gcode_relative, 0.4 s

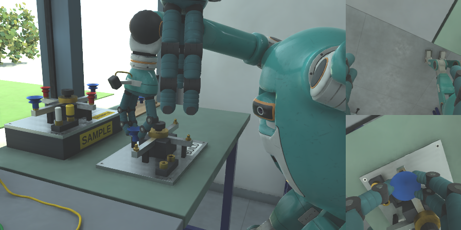R 491 172 931, 9 1 -100, 74 -67 6, 16, tips 0 -17 144, 12 18 145, -12 15 145. L 392 465 1088, 0 0 -100, 0 -100 0, 126, tips 0 75 145, 12 -74 147, -12 -74 147. Base. Camera 390 826 1150, 3 -96 -26, -100 -4 3

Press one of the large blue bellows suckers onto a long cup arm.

T1 G91 G1 X-0.9 Y0.0 Z-11.4 A0.0 B0.0 C0.0 S3.0
